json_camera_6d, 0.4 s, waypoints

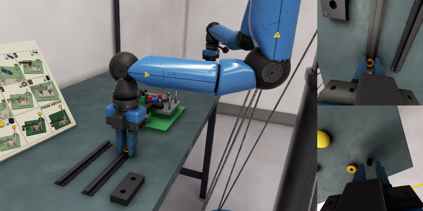R 278 -185 1361, -3 93 37, 64 -27 72, 30. L -85 117 675, -2 93 37, -90 -18 39, 21. Base. Camera 379, 3 -93 -37
{"right": {"position": [0.278, -0.185, 1.361], "rotation": [-0.767, -0.259, 0.588, 0.641, -0.267, 0.719], "gripper": 0.030}, "left": {"position": [-0.085, 0.117, 0.675], "rotation": [-0.427, 0.328, -0.843, -0.904, -0.178, 0.388], "gripper": 0.021}, "base": [0.000, 0.000, 0.000]}

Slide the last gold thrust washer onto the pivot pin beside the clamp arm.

{"right": {"position": [0.278, -0.185, 1.361], "rotation": [-0.767, -0.259, 0.588, 0.641, -0.267, 0.719], "gripper": 0.030}, "left": {"position": [-0.081, 0.078, 0.666], "rotation": [-0.512, 0.308, -0.802, -0.859, -0.210, 0.467], "gripper": 0.018}, "base": [0.000, 0.000, 0.000]}
